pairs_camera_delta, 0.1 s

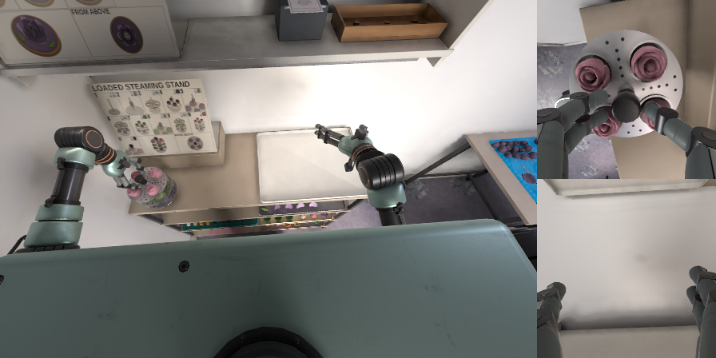R 237 -164 589, -7 -63 77, -100 7 -3, 126, tips 0 -75 146, 12 74 147, -12 74 147. L -502 -3 690, 0 43 90, 12 -89 43, 38, tips 0 28 145, 12 -27 147, -12 -27 146. Base. Camera 1658, 0 -44 -90

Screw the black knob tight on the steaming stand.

R: position x=+0 y=+0 z=+0 thumb thumb_x=+0 thumb_y=+0 thumb_z=+0 index index_x=+0 index_y=+0 index_z=+0 middle middle_x=+0 middle_y=+0 middle_z=+0 | L: position x=+0 y=+0 z=+0 rotation rx=-0.2 ry=+0.1 rz=+0.1 grip=+1 thumb thumb_x=+0 thumb_y=+0 thumb_z=+0 index index_x=+0 index_y=+0 index_z=+0 middle middle_x=+0 middle_y=+0 middle_z=+0 | base forward=+0 left=+0 turn_left=+0.0
